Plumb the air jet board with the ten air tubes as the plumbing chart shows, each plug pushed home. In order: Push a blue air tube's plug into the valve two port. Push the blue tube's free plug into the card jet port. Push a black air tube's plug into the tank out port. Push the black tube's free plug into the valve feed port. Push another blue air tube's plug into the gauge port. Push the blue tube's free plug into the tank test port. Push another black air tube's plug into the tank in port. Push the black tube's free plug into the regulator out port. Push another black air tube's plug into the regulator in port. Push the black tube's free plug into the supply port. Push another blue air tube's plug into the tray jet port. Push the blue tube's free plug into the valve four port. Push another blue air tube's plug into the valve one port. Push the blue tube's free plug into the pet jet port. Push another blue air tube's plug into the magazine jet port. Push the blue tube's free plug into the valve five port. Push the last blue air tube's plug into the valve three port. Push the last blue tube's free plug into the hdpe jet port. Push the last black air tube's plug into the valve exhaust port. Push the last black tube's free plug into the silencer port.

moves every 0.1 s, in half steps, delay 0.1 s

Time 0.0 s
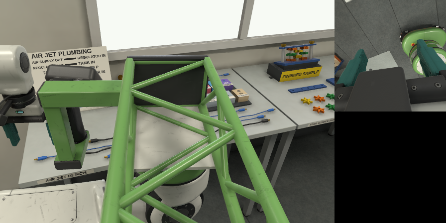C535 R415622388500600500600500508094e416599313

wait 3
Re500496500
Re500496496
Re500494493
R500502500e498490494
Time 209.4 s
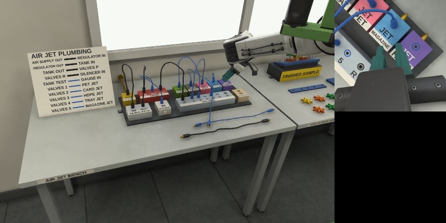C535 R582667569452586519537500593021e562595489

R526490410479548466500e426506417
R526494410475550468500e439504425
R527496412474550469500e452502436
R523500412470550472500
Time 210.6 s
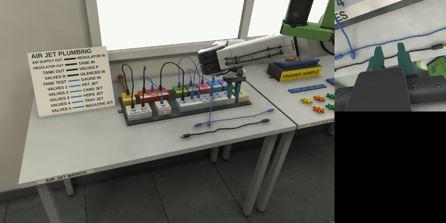C535 R579667521503596471599501511028e542590466

R425512445462548503500e502478525
R427518444461550506500
R429524443462550507500
R435528446469544510505
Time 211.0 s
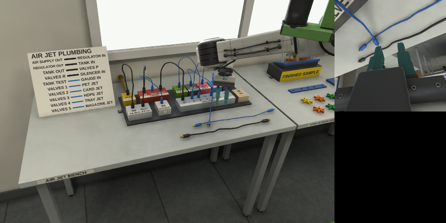C535 R563670509487584447597500476028e543587470

R452536454478532509500
R471532469485520507500
R488518484
R495504496499502503497
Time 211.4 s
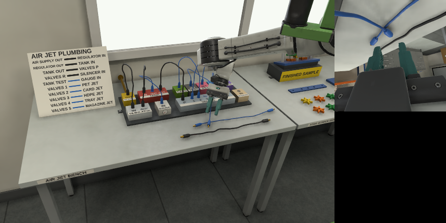C535 R554676500471574439590500456033e544589472

R500500500
R501500502500500500500
hold
hold
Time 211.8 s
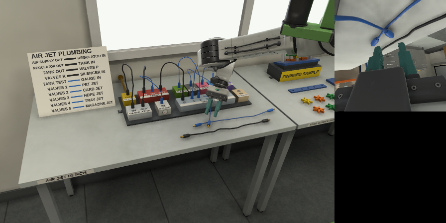C535 R554677500470574439590500456030e544589472

hold
R498514494500498500497
R497530488e505512497
R496536486500498500500e506514498
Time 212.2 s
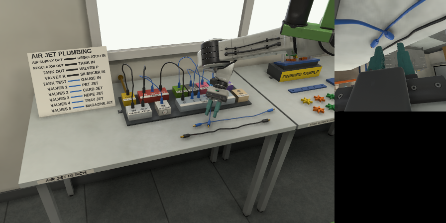C535 R554680499471574439590500457027e545590471

R498532489
hold
R499506498
hold
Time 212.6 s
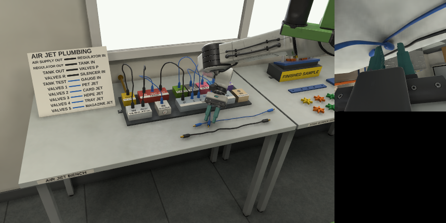C535 R553684498471574439590500457027e546592471

hold
hold
R501502497
R500504496500498500473
hold
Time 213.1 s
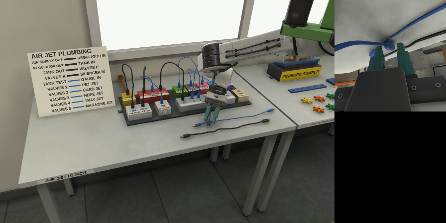C535 R553685497471574439590500457027e546593471

R502500499
hold
hold
hold
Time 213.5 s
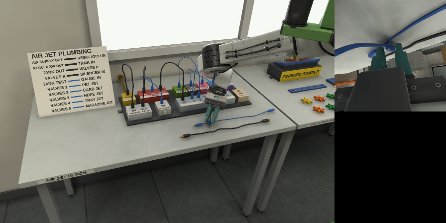C535 R553685497472574439591500458014e546593471

hold
hold
R501496502503498501500
R513472509510490496500
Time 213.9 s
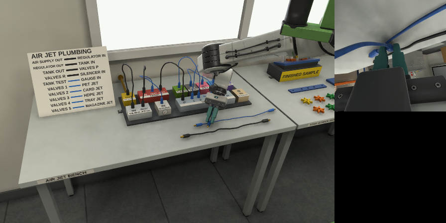C535 R554685497472574439591500458013e546593470

R528448518519480493500
R544436524530466491500
R558438527537456488500
R567446531543454489500e470494438
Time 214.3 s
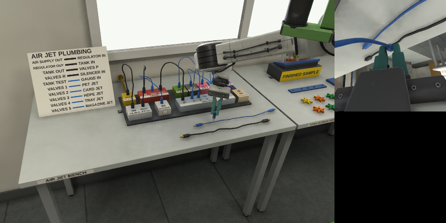C535 R562673502489587451598501480013e539589461

R572456532543452494500e480502442
R576468530544452498500
R578478529544452503500
R567488535544452505500
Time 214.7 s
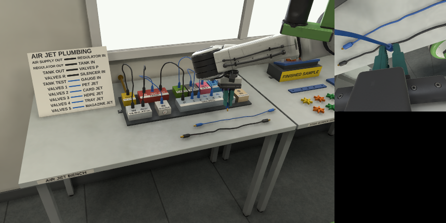C535 R577665509502598480599501514013e536591450

R551492543543452508500
R527496554542454514500
R503498562542454518500
R484496569540452522500
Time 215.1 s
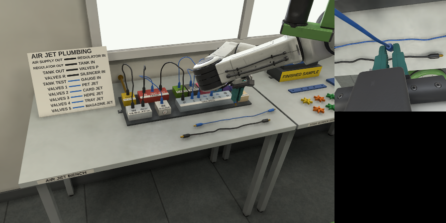C535 R584664520494599510588501547013e539598447

R470494573537452524500e517518523
R465496576534454528500e521516541
R464496577534454531500e530518555
R465498579531452535500e540520567
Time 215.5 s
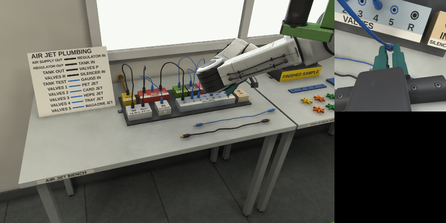C535 R577663536468591528567500574013e544602454

R464502577525454536500e548518576
R474516559518466529500e545518564
R483526537510478520500e536516541
R491522515505490511500
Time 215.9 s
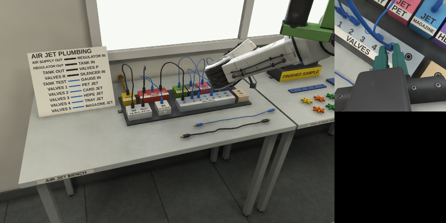C535 R571666548444578529545499589013e552606466

hold
hold
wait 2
R499502498
R498504497
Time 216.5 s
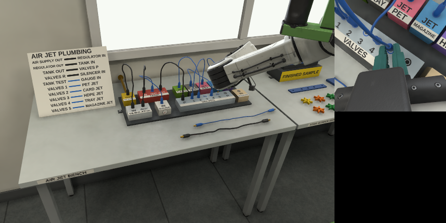C535 R571668549442576529544500590013e553607467

R498508497
R499510498
R499512498
R498512501
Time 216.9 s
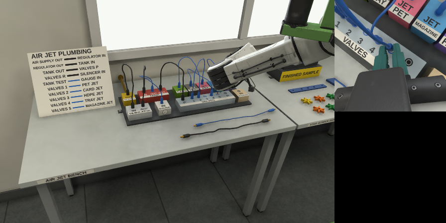C535 R570669548442576529544500590013e554607466

R498510501
R500512500
R502518499
R502516499
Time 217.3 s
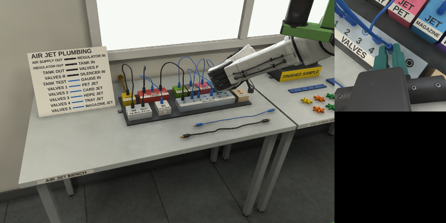C535 R570672548442576529544500590013e554608466

R502514499
R502516499
R502518496
R502518496
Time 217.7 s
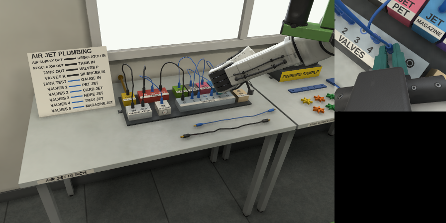C535 R570673548441576529544500590013e555609466

R501518497
R502522499
R502522499e505502504
R500500500500500500500
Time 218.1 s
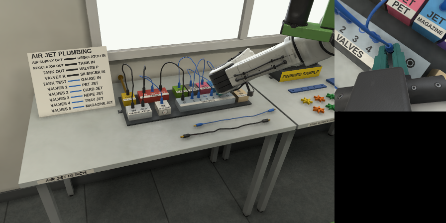C535 R570675548441575529544500590013e555609466

R500500500499500498500
hold
hold
hold
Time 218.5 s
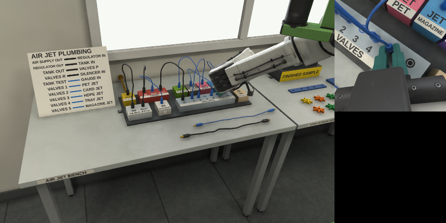C535 R570675548441576529544500590013e555609466

hold
R502500499499500498500
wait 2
R501500497499500498514
R501500497499500498508
hold
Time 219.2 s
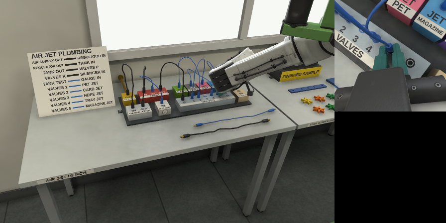C535 R570675548442576529544500590013e555609466

hold
hold
hold
R504496500
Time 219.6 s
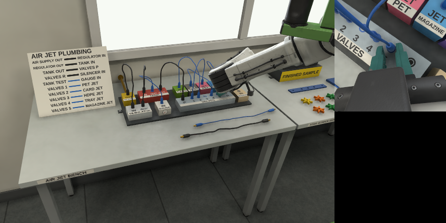C535 R570675548442577528544500590021e555609466

R524482489
R545466478499502498500
R543458471494516490500
R524458466487532480505
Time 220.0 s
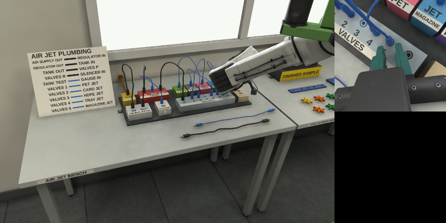C535 R577670545444578529546500589021e554609465

R494470464481544474500
R472486463475550471500
R460494464470552472500e440448439
R460496464470554474503e448444452
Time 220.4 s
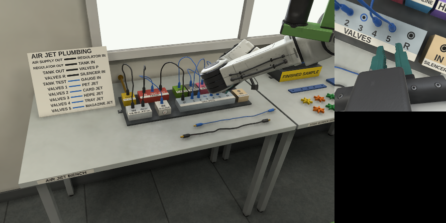C535 R575665538469590530572501570022e542600452

R462498462468554475500
R460498464466552479500
R457500466463552483500
R458502467461554487500
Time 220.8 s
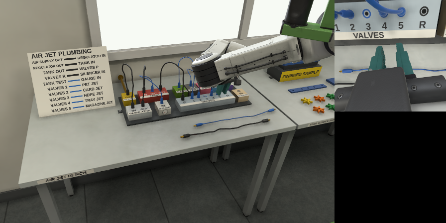C535 R567664530493599514593501537024e536591448

R460504464461554491500
R465504460460554497503
R468506461460552500500
R472508463460552504500e508470554
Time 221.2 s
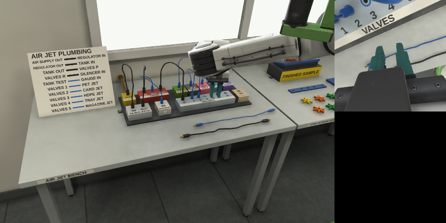C535 R559665522499599487600501498024e535585455

R472510463460554508500
R472510463463554512504
R472514459465552515500
R472516456464552518500
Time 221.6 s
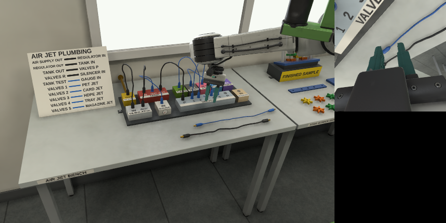C535 R553668514483591463592501460028e538580465

R474518455466552521500e519488545
R474518455469554526500
R475522452473554529500
R476528451476550529505
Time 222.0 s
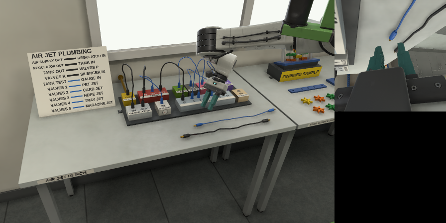C535 R548672504453576455570501428028e541579474

R476534458480540524500
R478536469487528517500
R487524482495514510500
R496510493499506503505
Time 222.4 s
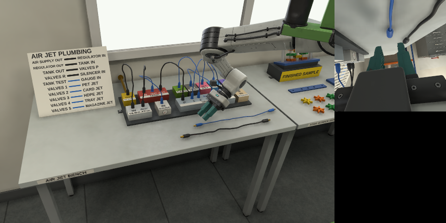C535 R543679496431562462548500412032e545583476

R500500500500500500497
hold
R500500500500500500500
hold
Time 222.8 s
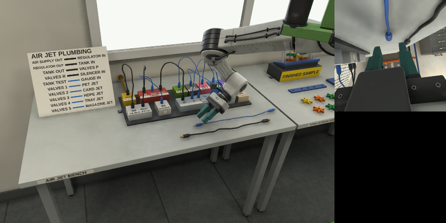C535 R542680496430561462548500412030e545583476

hold
hold
R498510497500508500491
R494520494502516499500
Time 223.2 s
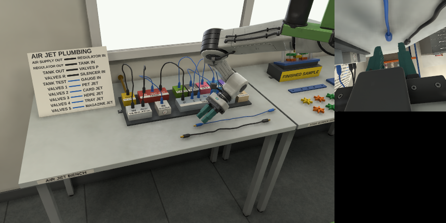C535 R542680496429561464546500411021e545583476

R494526494502514499500e504504502
R493524497500508500500
R497514499
R500506500500500500479
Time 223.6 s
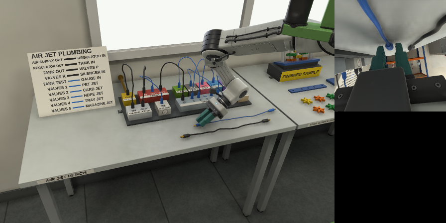C535 R541685495427561469539500408021e546585477

hold
hold
hold
R501496502501500497500
R503472508504492488500
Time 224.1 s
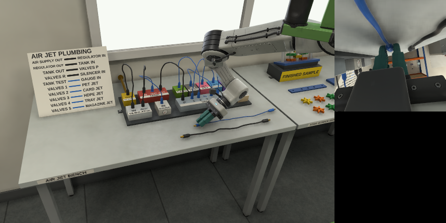C535 R541685495427561469540501408013e546584477

R503448517511480476500
R503438527519470467500
R504442533525462461500
R506446536530460457500
